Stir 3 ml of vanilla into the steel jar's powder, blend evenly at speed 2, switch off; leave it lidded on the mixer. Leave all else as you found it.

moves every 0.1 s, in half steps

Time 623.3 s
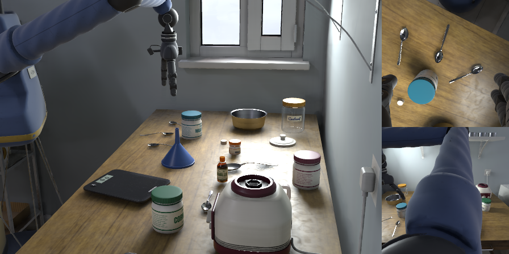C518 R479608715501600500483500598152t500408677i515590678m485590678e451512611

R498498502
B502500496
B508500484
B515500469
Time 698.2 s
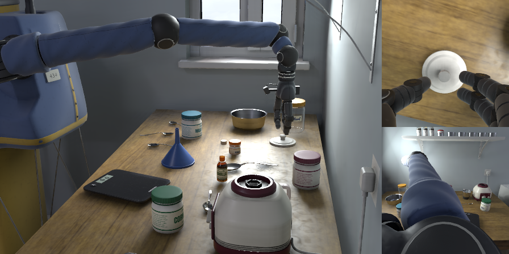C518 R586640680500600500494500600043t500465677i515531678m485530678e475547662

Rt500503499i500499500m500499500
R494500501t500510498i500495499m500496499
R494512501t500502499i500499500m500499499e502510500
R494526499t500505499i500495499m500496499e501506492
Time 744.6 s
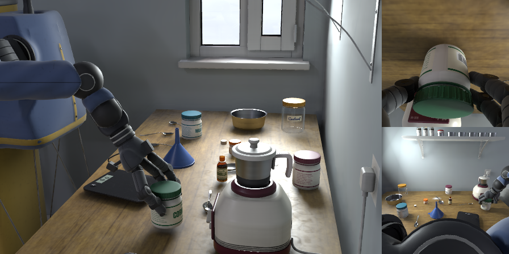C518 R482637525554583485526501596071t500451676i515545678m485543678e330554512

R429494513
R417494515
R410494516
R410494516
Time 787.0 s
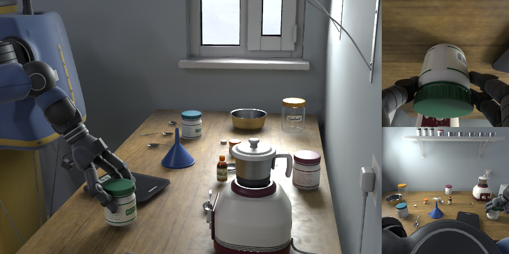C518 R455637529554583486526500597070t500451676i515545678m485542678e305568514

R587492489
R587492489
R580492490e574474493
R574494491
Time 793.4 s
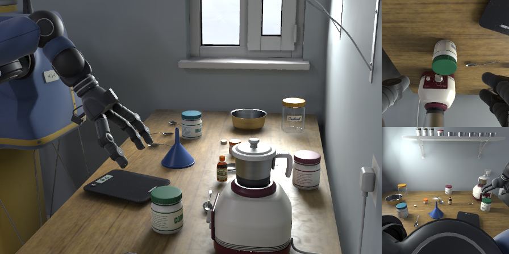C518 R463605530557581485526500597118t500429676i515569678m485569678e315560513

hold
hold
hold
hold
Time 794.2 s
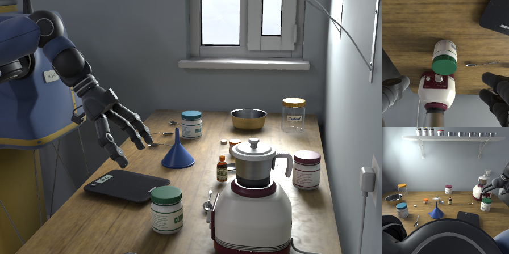C518 R463605530557581485526500597118t500429676i515569678m485569678e315560513

hold
hold
hold
hold
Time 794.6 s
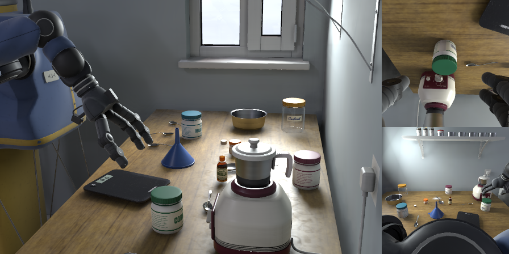C518 R463605530557581485526500597118t500429676i515569678m485569678e315560513

hold
hold
hold
hold
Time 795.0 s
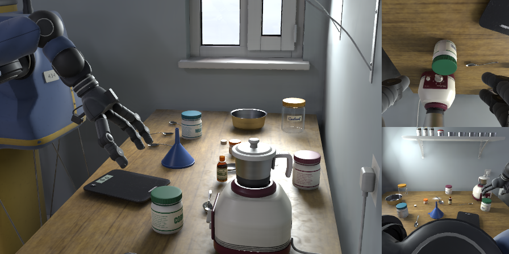C518 R463605530557581485526500597118t500429676i515569678m485569678e315560513

hold
hold
hold
hold
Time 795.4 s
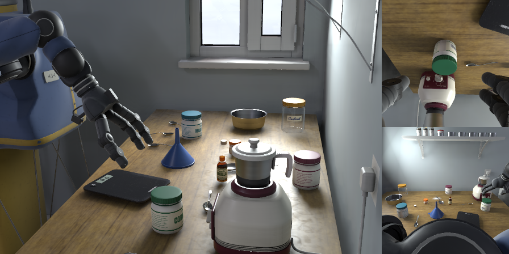C518 R463605530557581485526500597118t500429676i515569678m485569678e315560513

hold
hold
hold
hold
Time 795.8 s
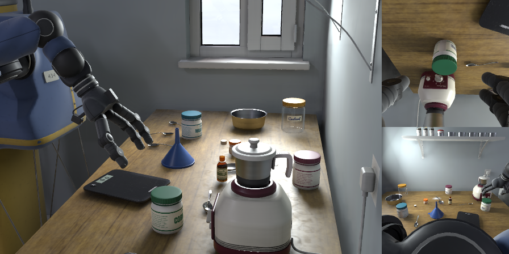C518 R463605530557581485526500597118t500429676i515569678m485569678e315560513

hold
hold
hold
hold
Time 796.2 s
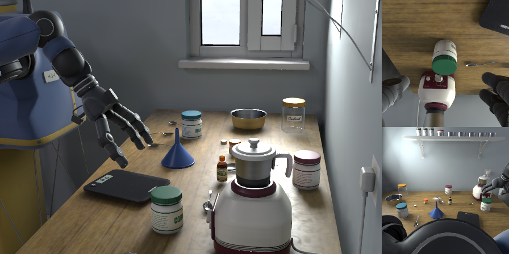C518 R463605530557581485526500597118t500429676i515569678m485569678e315560513

done
